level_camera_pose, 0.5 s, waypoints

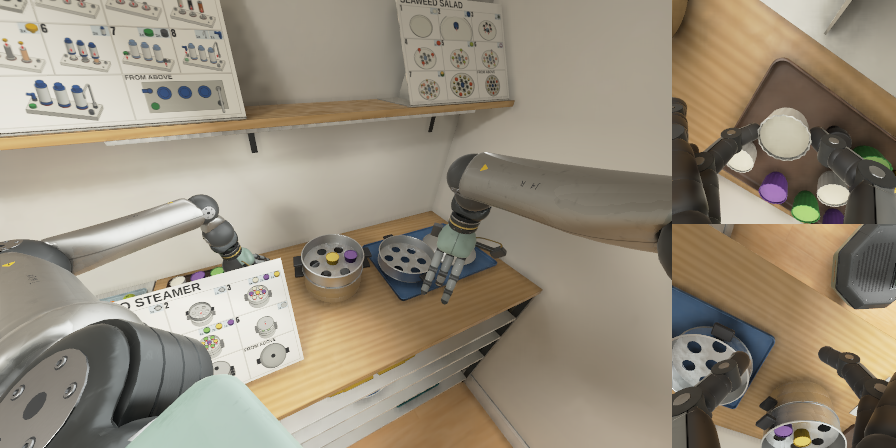R 286 446 409, 0 100 0, -57 0 -83, 65, tips 0 -42 145, 23 102 129, 0 40 147, -23 102 129. L -290 601 507, 11 98 13, -64 17 -75, 43, tips 0 32 145, 23 -90 139, 0 -29 146, -23 -89 140. Base. Head 36 35. Camera 685, 0 58 81, 100 0 0
R571612352500600500443500417065t500500500i500500500m500500500r500500500 L428650377511598513436517425043t500500500i500500500m500500500r500500500 B500500500 E500500

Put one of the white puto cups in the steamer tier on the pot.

R571612352500600500443500418065i500500501r500500501 L445635387511599512436517425028t500496499i500504501m500505499r500502501 E499500
